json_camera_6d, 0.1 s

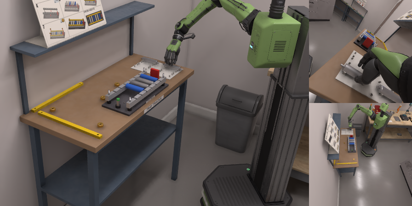R 111 -242 2335, -9 92 37, -48 29 -83, 33, tips 15 23 125, 21 71 126, 4 71 126, -13 71 122. Base. Camera 964, 5 -87 -49
{"arm": {"position": [0.111, -0.242, 2.335], "rotation": [0.872, 0.257, -0.417, -0.481, 0.288, -0.828], "gripper": 0.033, "thumb": [0.015, 0.023, 0.125], "index": [0.021, 0.071, 0.126], "middle": [0.004, 0.071, 0.126], "ring": [-0.013, 0.071, 0.122]}, "base": [0.000, 0.000, 0.000]}

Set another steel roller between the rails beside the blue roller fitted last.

{"arm": {"position": [0.110, -0.231, 2.340], "rotation": [0.866, 0.279, -0.415, -0.495, 0.356, -0.793], "gripper": 0.033, "thumb": [0.015, 0.022, 0.125], "index": [0.021, 0.071, 0.126], "middle": [0.004, 0.071, 0.126], "ring": [-0.013, 0.071, 0.122]}, "base": [0.000, 0.000, 0.000]}
